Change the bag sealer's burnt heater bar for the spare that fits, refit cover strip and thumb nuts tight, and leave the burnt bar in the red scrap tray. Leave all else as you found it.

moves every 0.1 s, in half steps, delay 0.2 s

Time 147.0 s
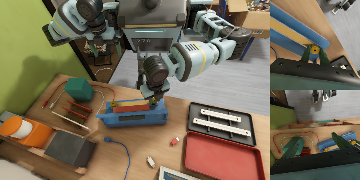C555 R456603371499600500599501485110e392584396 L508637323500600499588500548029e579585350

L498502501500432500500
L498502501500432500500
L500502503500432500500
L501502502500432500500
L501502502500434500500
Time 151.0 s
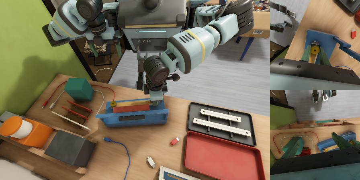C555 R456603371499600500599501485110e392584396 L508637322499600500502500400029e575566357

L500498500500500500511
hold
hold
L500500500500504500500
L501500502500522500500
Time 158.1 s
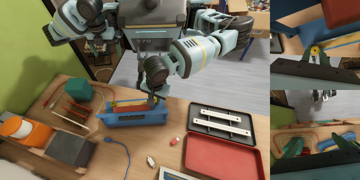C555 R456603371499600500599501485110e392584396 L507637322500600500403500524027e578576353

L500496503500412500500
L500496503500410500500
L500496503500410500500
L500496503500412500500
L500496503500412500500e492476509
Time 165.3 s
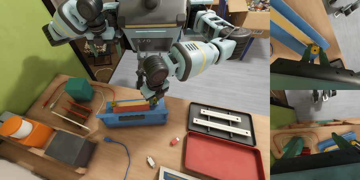C555 R456603371499600500599501485110e392584396 L508637323500600499576500565027e579584350

L501498502500402500500
L501496502500400500500e501484504
L500496500500400500500
L500498500500402500500
L500498500500402500500
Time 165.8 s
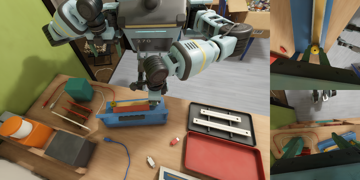C555 R455603371499600500599501485110e392584396 L508637323501600500492500600027e579581351

L500498500500400500500e501480507
L500498500500400500500
L500498500500402500500
L500498500500402500500
L500498500500402500500
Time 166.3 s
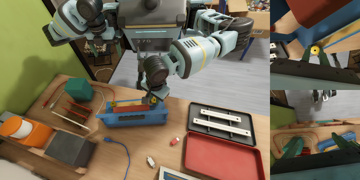C555 R456603371499600500599501485110e392584396 L507637322501600500414500552027e578577352

L500496500500402500500
L498496501500400500500e494476508
L500496503500400500500
L500496503500402500500
L501496502500402500500
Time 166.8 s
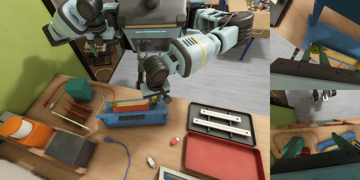C555 R456603371499600500599501485110e392584396 L507637322500600501412500453027e578572354

L500496500500402500500
L500494500500402500500
L500494500500412500500
L500494500500432500500
L500494500500456500500e494484508
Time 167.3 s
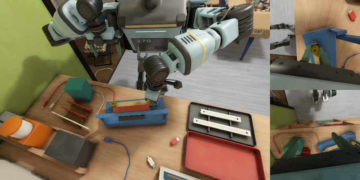C555 R456603371499600500599501485110e392584396 L508637322499600500483500402027e576568356

hold
hold
L500494500500500500500
hold
L500494500500500500515
L500494500500500500513
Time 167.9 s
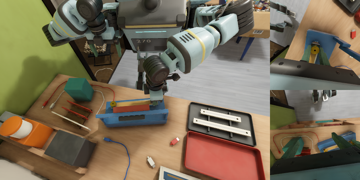C555 R456603371499600500599501485110e392584396 L508637322499600500502500400027e575566357

L501498502
hold
L501504502502512499500
L501502502500532500500
L500502500500558500500
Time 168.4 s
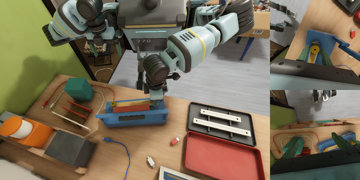C555 R456603371499600500599501485110e392584396 L508636322499600500501500400040e575566357

L498502501500584500500
L498502501500598500500
L500500500500602500500
L500500500500602500500
L500502500500602500500e503514495
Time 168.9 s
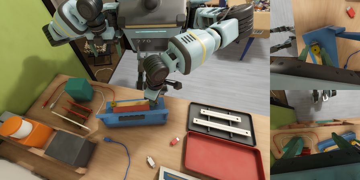C555 R456603371499600500599501485110e392584396 L507636322500600501429501430040e577571354

L500502500500604500500
L500500500500604500500
L500500500500602500500
L500500500500602500500
L500500500498602501500
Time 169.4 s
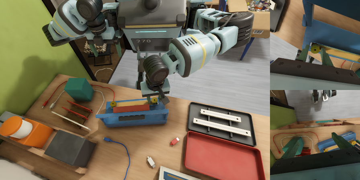C555 R456603371499600500599501485110e392584396 L507637323501600501402501520040e578576353

L500502500500602500500e503510497
L500500500500604500500
L500500500500604500500
L500500500500602500500
L500500500500602500500
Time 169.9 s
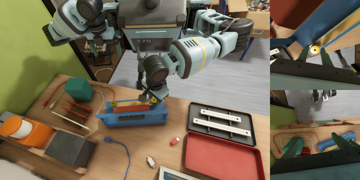C555 R456603371499600500599501485110e392584396 L507637323501600500463501593040e579580351

L500500500500602500500
L499502498500602500500e502508499
L499500498500602500500
L500500500500604500500
L500502500500604500500
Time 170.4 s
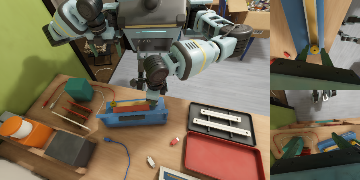C555 R456603371499600500599501485110e392584396 L508637323500600499547501588040e579583351

L500502500500602500500
L500502500500602500500e499504498
L500502500500604500500
L500500500500604500500
L500500500500602500500
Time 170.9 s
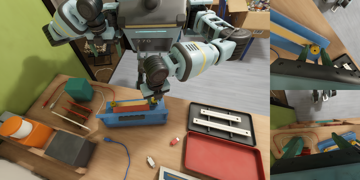C555 R456603371499600500599501485110e392583396 L508637322499600499600501499040e580586350

L500498500500590500500
L500500500500570500500
L500500500499544498500
L500500500499520498500
hold
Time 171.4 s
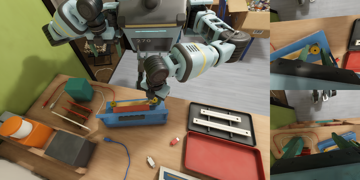C555 R456603371499600500599501485110e392584396 L508637322499600500575501434040e580588349

hold
L500500500500498500480
hold
hold
hold
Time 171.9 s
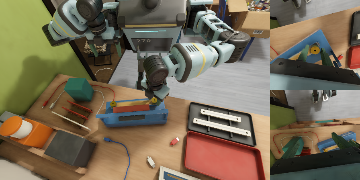C555 R456603371499600500599501485110e392584396 L508637322500600500572500431028e579588350

L498500501500488500500
L498500501500468500500
L500498500501442502490
L500498500501416502500e503486503
L500498500500402500500
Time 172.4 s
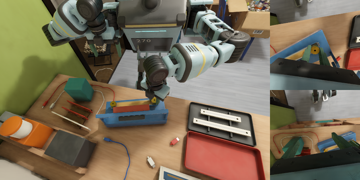C555 R456603371499600500599501485110e392584396 L508637322500600500587500451027e579588350

L500496500500398500500
L500496500500396500500
L500496500500396500500
L500496500500398500500
L500496500500398500500e501484504
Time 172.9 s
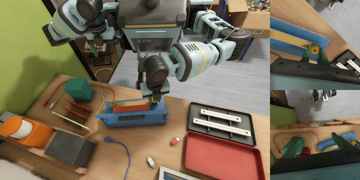C555 R456603371499600500599501485110e392584396 L508637322500600500594500534027e579585350

L500496500500396500500
L500496500500396500500
L500496500500398500500
L500496500500398500500
L500496500500396500500e500480506
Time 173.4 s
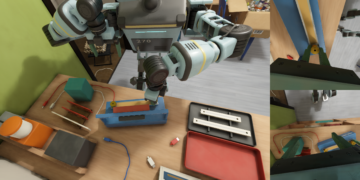C555 R456603371499600500599501485110e392584396 L508637323500600500524500597027e579582351

L500496500500396500500
L500496500500398500500
L500496500500398500500
L500496500500396500500
L501496502500396500500
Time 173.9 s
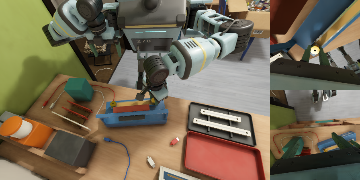C555 R456603371499600500599501485110e392584396 L507637323500600500433500574027e579579352

L498496501500398500500e494474508
L498496501500398500500
L498496501500398500500
L498496501500396500500
L498496501500396500500
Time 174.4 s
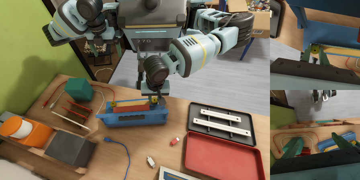C555 R456603371499600500599501485110e392584396 L507637322500600500401500485027e578574353

L500496503500398500500
L500496503500398500500
L498496501500398500500
L498496501500408500500e488476511
L498496501500428500500
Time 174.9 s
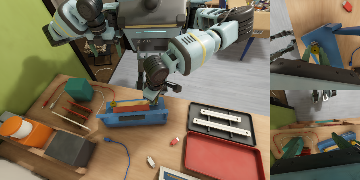C555 R456603371499600500599501485110e392584396 L507637322500600500457500410027e576569355

L498496501500456500500
L500496500500482500500
hold
hold
L498496501500500500514
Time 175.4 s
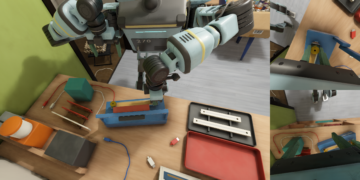C555 R456603371499600500599501485110e392584396 L508637322500600500502500400027e575566357

L498496501500500500513
hold
hold
L502502499500504500500
L502502499500522500500
